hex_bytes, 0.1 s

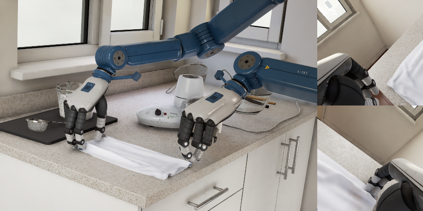R -182 509 1519, 3 100 4, -59 5 -81, 62, tips 21 25 176, 34 108 178, 9 108 178, -14 57 94, -31 56 85. L 132 451 1295, -10 99 0, 81 9 58, 4, tips 21 -54 177, 34 -79 178, 9 -79 178, -14 -57 94, -30 -55 85. Camera 532, 2 24 97, 100 -8 0

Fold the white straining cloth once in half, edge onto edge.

8008007EA80080080089B800800800800800800800800800800800800800800800800800800800800800F74800800800800800800800800800800800800800800800
